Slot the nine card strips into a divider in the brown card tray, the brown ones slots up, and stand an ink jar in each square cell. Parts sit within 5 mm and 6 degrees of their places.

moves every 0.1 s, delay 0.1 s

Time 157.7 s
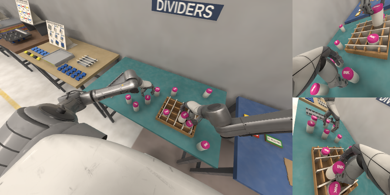C554 R563642322500600500473500596038t514523634i526577635m507577635r488547560e637540272 L503652371501600500408501460056t513485634i525413635m507413635r490457571e402608320

Rt502522495i499488498
R500499499t502522495m499490497 L500499499
Rt502522494
Rt502522494
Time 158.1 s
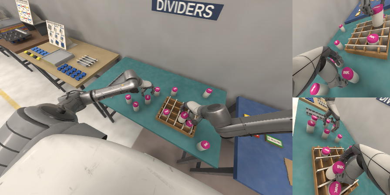C554 R563642322500600500473500596038t514523634i526577636m507577635r488547560e637540272 L503652371501600500408501460056t513485634i525413635m507413635r490457571e402608320

Rt502522495
Rt502522495i498488497 L501499498
R501498498t502522495
Rt502522495
Rt502522494
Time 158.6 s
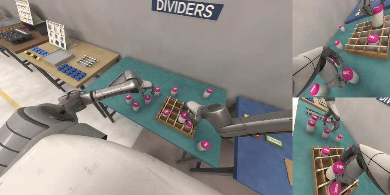C554 R564642322500600500473500596038t514523634i526577636m506577635r488547560e638540271 L503652371501600500408501460056t513485634i525413635m507413635r490457571e402608320

Rt502523494
Rt502523494
R500500500t501522494 L501502498
R500503500500500501500t501522495 L501508498
R500504500500500502500t501522495 L501514499
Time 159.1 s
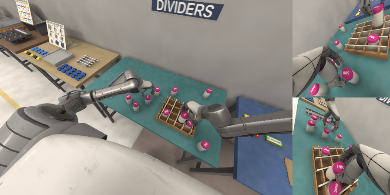C554 R564642322500600500473500596038t514523634i526577636m506577635r488547560e638540271 L503652371501600500408501460056t513485634i525413635m507413635r490457571e403608320

R501504500500500502500t501522495 L501517499
R501505499t501522494 L500515499
R500508499t501523494 L499510499
R499513499t501523494 L499505499
